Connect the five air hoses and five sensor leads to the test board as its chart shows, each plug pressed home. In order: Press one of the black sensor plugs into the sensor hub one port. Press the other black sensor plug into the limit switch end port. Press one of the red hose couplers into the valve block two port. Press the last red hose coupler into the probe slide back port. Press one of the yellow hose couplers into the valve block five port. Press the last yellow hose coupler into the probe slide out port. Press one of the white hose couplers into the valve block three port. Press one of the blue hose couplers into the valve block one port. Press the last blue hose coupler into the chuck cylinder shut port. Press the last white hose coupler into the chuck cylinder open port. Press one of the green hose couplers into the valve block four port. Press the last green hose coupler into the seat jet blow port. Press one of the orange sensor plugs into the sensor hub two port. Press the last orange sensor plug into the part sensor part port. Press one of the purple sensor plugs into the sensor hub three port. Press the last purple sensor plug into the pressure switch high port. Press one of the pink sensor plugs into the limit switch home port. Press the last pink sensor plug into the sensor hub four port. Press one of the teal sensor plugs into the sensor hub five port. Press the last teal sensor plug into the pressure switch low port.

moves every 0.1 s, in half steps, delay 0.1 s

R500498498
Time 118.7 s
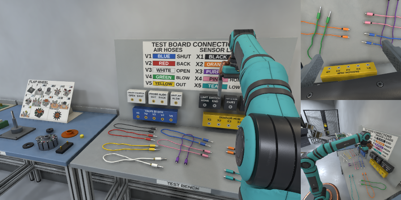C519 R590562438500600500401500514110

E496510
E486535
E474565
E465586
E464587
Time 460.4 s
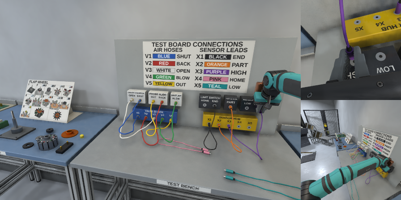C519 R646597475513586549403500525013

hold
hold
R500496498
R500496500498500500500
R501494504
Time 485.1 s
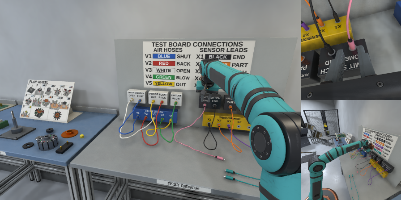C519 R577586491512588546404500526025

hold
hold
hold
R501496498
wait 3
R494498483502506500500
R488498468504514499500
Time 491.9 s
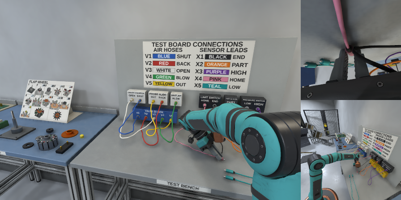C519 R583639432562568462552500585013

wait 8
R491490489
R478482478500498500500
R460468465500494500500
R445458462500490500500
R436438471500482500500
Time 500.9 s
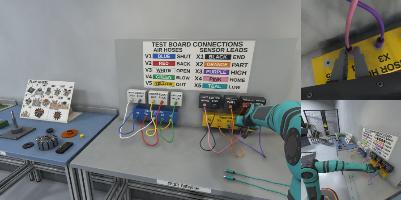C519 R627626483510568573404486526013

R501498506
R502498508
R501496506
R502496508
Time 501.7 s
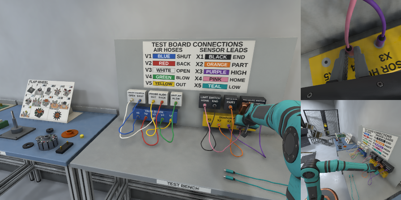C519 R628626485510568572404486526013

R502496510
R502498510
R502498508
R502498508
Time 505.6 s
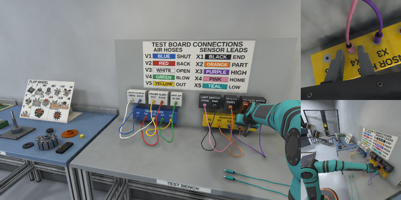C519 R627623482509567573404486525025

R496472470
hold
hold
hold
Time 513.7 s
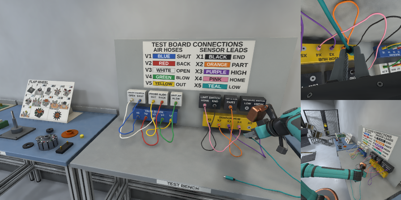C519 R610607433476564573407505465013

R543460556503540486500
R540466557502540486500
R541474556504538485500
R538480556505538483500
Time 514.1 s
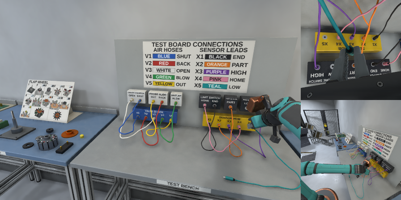C519 R619600444502563577401514491013

R535488555505536480500
R530506554502534480500
R525520552500532480500
R520540553499530480500
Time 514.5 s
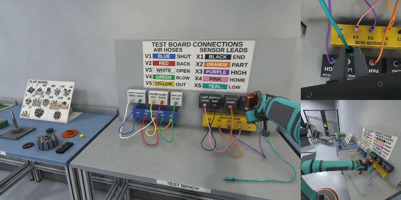C519 R625599453523561576403523510013

R518556555498526480500
R520570558498520484500
R524578555498512490500
R531582551
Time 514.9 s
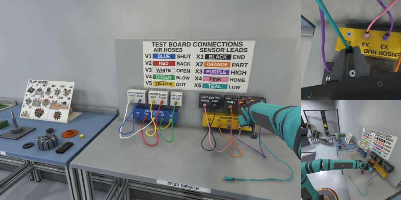C519 R629612464541559570409534524013

R538580545
R543566537
R542544534
R535520527
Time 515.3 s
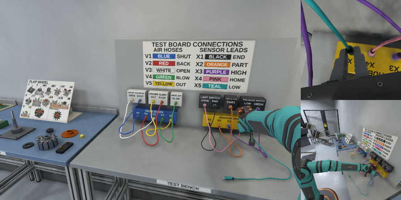C519 R635624471542559569410535525013

R521506522
R510500518
R507496515
R505496513
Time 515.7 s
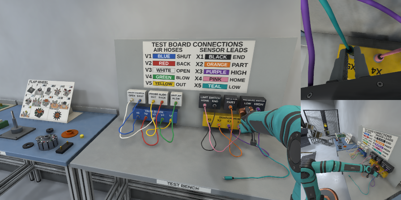C519 R639626475542559570410535525013

R504496509
R502496508
R502496508
R501496506500498500500
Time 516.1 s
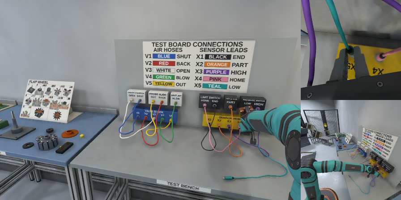C519 R640626478542559570410535525013

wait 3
R500498498
hold
hold
R498496500502500500500
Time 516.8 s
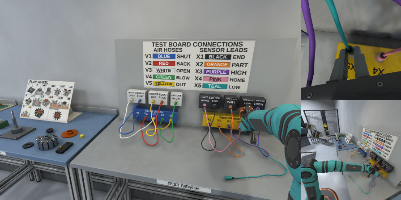C519 R641626478541559570409535524013

R498496502504500499500
R499496506
R501496506504500499500
R501496506
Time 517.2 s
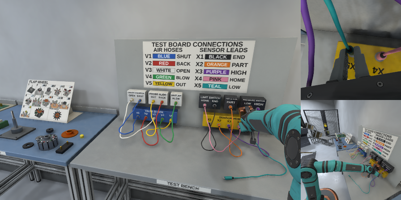C519 R641625479541557571410535525013

R501498504
R501498506
R501496506
R504496507
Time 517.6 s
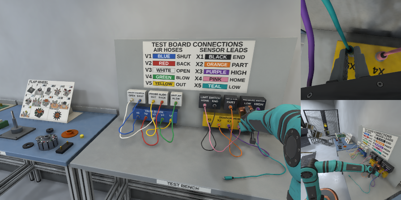C519 R641626480541557571410535525013

R504496507
R504496509
R504496509
R504496509
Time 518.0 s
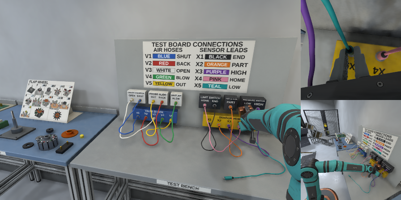C519 R641625481541557571409534525013

R504496509
R504496509
R504496507
R504496507
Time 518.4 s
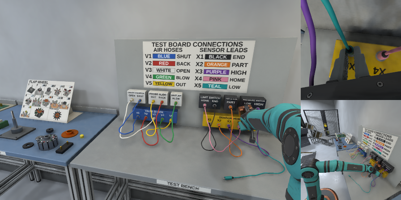C519 R641625482541557571409534525013

R504498507
R504498509
R500496498
hold
hold
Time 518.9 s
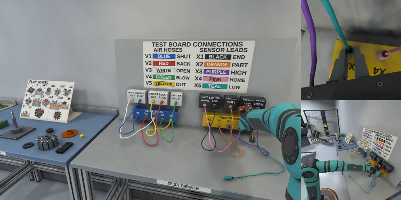C519 R641625482541557571410535525013

R500496498500500500500
hold
hold
hold
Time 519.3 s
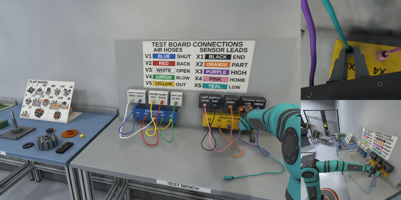C519 R641625482541557571409534525013

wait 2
R499496496
R499496494
hold
R500496492
hold
R500496498
hold
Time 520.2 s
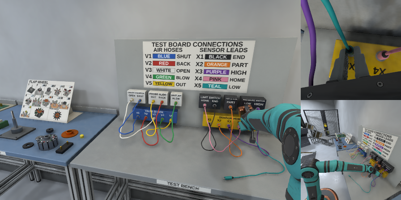C519 R641626482541557572409534524013

hold
hold
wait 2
R502498498502502498515
R502496498502502498512
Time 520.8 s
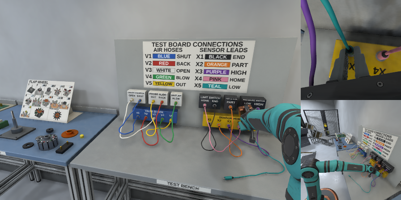C519 R641625482541557571409534525013

hold
R500496498500500500500
hold
hold
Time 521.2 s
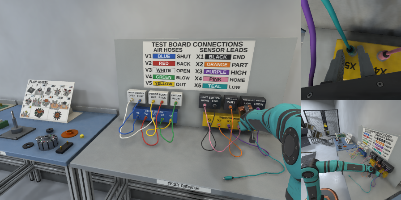C519 R642625482542556571410535526025

R498496499
R494492493
R489488486
R480480474
R473474465
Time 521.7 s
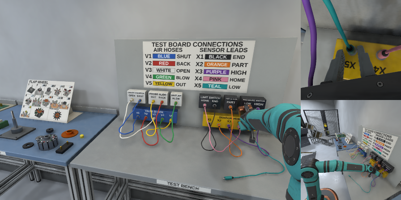C519 R641625481542556571410535526025

R470466458
R472468459
R481480472
hold
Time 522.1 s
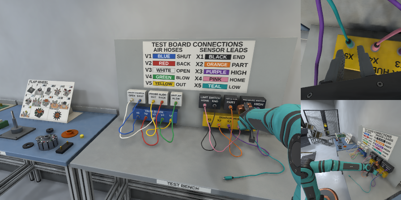C519 R636620475542556571410535526025

hold
hold
hold
hold
R495480487499498502500
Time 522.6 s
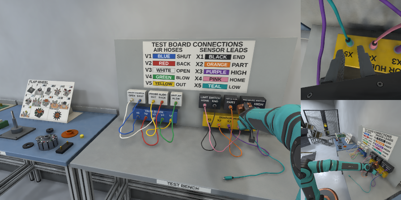C519 R635619473542557571410535526025

R489462472499496506500
R483434451501494512500
R476420438499492516500
R470424427498490521500
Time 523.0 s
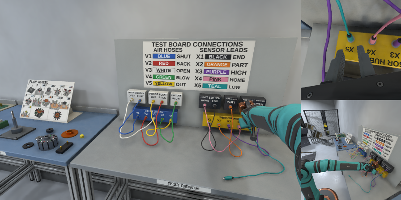C519 R634614469539558572408532524025

R466440419498486523500
R465468419498478523500
R464486423495470523500
R468496431494464519500
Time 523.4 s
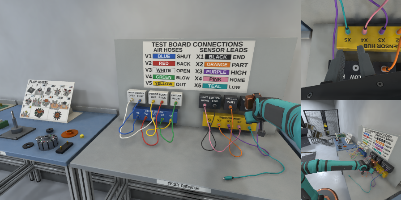C519 R628603454522563574403518514025

R472498438495460516500
R475498444496460512500
R477496451495458512500
R477496455495458509500
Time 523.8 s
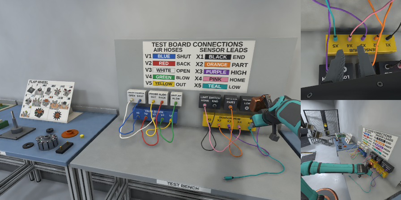C519 R623603443499567575401509490025

R479496458495458507500
R478498457495458505500
R476498457494458504500
R474500456493458506500
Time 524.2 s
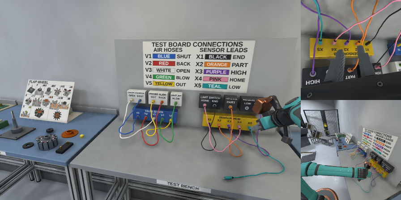C519 R619602437480568571406505468025

R472502456493458506504
R473502453494456503500
R472502451494456501497
R467506451494458501500
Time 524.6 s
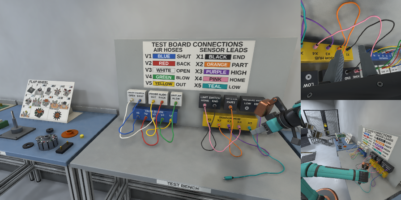C519 R615602429461569561417502444029

R462510452494458500500
R460514456494458500500
R456516459497456500500
R456518461497456500500
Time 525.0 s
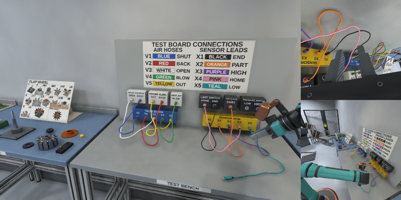C519 R608603421447570547434501425026

R455522463497456500500
R455524464496458498500
R455528465496458497500
R454526464497458497500
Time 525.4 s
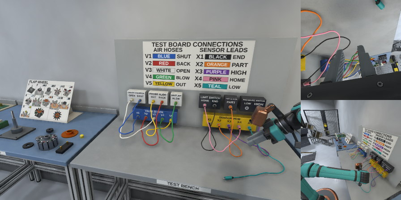C519 R601607414437571531456501410026

R453528464499458498500
R450532463499458498500
R449542462500458498500
R446556464498458498500
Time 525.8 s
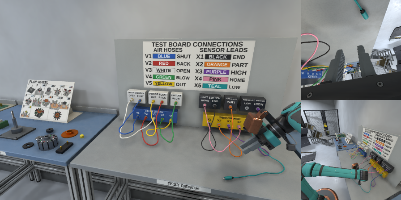C519 R592612408432572514481501402026

R449566468498460500500
R455572473498466500500
R467568479500476500500
R477558486500484500500
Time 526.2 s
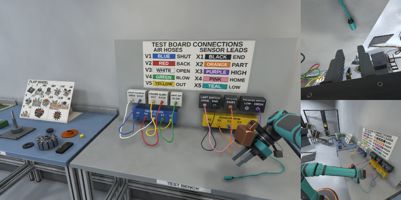C519 R583623403431572497505500400026

R485542490500490500500
R492524497
hold
hold
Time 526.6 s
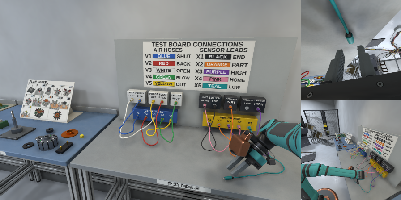C519 R580632401431572491513500401026

R498498498
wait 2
R498502498
R499508496500502500500
R497516493
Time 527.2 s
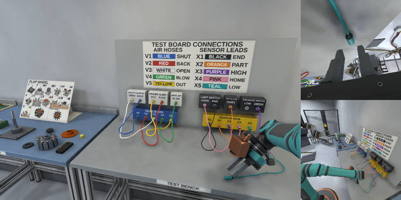C519 R580633401431572491513500401026

R497520493
R495522493500502500500
R497522495
R496518497
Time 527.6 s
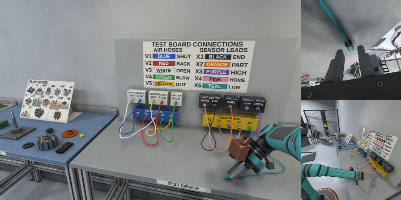C519 R579637400431572492512500401026

R496514499
hold
R498502498
hold
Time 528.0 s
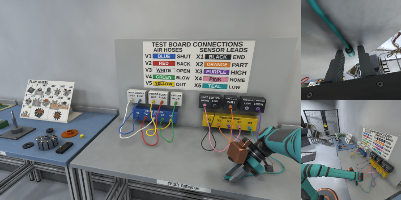C519 R579639400431572492511500401026

R500498498500500500475
hold
hold
hold
